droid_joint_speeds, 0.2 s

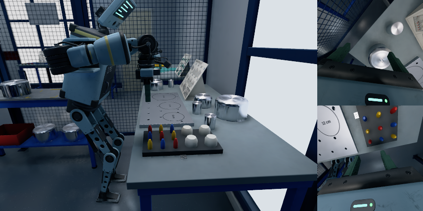R joints 109 86 -80 102 92 -99 13, 399 -523 196, 1 0 -100, 6 -100 0, 60. L joints 131 84 -105 116 -94 91 -114, 410 465 188, 14 10 -99, 57 -82 0, 110. Torso joints 461. Base. Camera 459 -1211 406, -2 94 -34, 100 2 -1

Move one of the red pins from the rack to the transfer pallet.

[-0.39, 0.03, -0.18, 0.03, -0.15, 0.54, -0.01, 0.65, 0.00, 0.00, 0.00, 0.00, 0.00, 0.00, 0.00, 0.00, 0.000, 0.000, 0.000, 0.00]
